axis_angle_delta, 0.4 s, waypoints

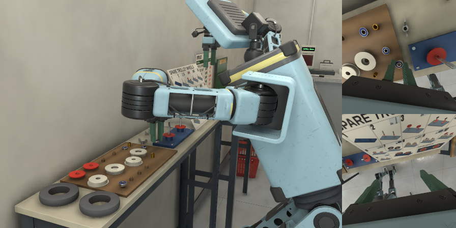R 365 -300 285, 0 0 -100, 0 -100 0, 110. L 434 133 40, 1 -1 -100, -50 -86 0, 20. Base. Camera -41 1190 421, 36 -90 -24, -93 -38 2

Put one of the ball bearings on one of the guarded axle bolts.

right position: 0.0 0.0 0.0
left position: -0.4 -8.8 6.1; rotation: 0.73 0.33 -0.60 0.1; gripper: 0.0
base: 0.0 0.0 0.0
